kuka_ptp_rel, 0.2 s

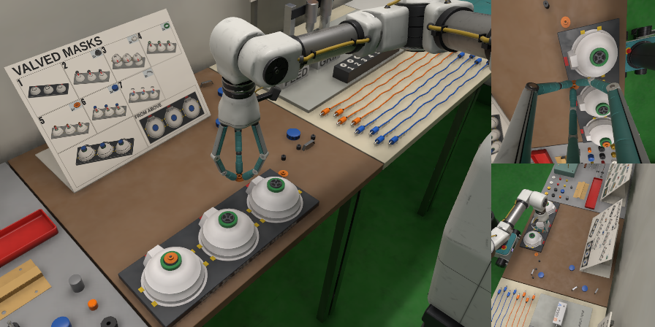R joints 72 36 -83 118 74 -94 -57, 497 -72 88, 1 0 -100, -75 67 -1, 10, tips 0 -8 199, 11 7 200, -12 7 200. Torso joints 383. Base. Camera 11 396 719, 53 -53 -67, -71 -71 0

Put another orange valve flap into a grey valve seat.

PTP_REL {A1 0.05, A2 -4.24, A3 -0.19, A4 2.10, A5 0.08, A6 -1.79, A7 6.09}
GRIP(0.0)
